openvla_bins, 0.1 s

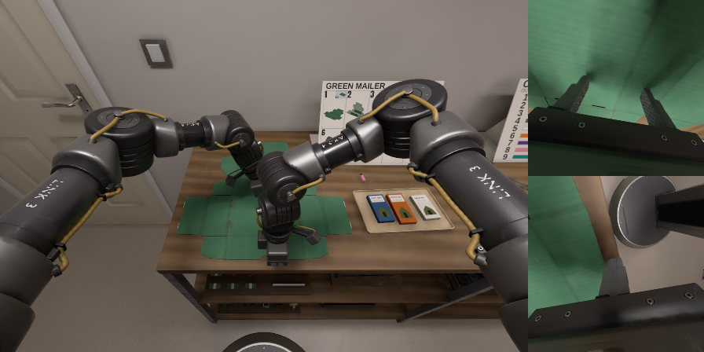R 30 226 600, 0 78 63, 0 63 -78, 0. L 21 64 754, 34 63 70, 0 -75 67, 80. Base. Head 0 49. Camera 633, 0 -66 -75

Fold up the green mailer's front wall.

128 130 131 128 128 128 1 128 130 131 128 128 128 185 128 128 128 128 128
